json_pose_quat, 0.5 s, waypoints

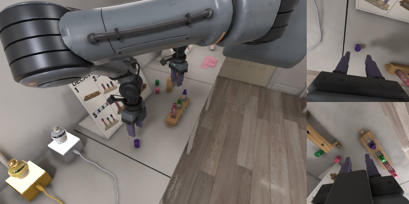R 298 -133 932, 0 0 -100, -87 49 0, 42. L 323 246 913, 0 0 -100, 1 -100 0, 46. Camera 46 624 1440, 35 -68 -64, -89 -46 0
{"right": {"position": [0.298, -0.133, 0.932], "rotation": [0.000, -0.504, 0.864, 0.000], "gripper": 0.042}, "left": {"position": [0.323, 0.246, 0.913], "rotation": [0.002, 1.000, 0.003, 0.000], "gripper": 0.046}}

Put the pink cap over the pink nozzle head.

{"right": {"position": [0.401, -0.147, 0.911], "rotation": [0.002, -0.543, 0.840, -0.001]}}
